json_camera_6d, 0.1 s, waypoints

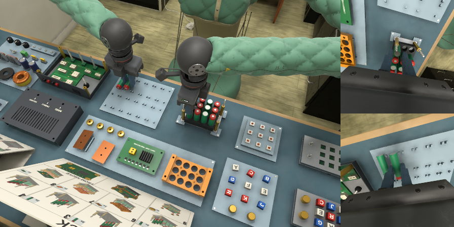R -144 -111 852, 2 52 86, 93 31 -21, 17. L 61 -22 733, 2 52 86, 37 -80 48, 24. Base. Camera 698, -1 -52 -86
{"right": {"position": [-0.144, -0.111, 0.852], "rotation": [0.370, -0.799, 0.473, 0.929, 0.307, -0.208], "gripper": 0.017}, "left": {"position": [0.061, -0.022, 0.733], "rotation": [-0.928, -0.311, 0.205, 0.373, -0.797, 0.476], "gripper": 0.024}, "base": [0.000, 0.000, 0.000]}

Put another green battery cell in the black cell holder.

{"right": {"position": [-0.145, -0.126, 0.827], "rotation": [0.371, -0.799, 0.474, 0.929, 0.308, -0.208], "gripper": 0.000}, "left": {"position": [0.060, -0.032, 0.716], "rotation": [-0.925, -0.321, 0.202, 0.380, -0.797, 0.470], "gripper": 0.024}, "base": [0.000, 0.000, -0.001]}
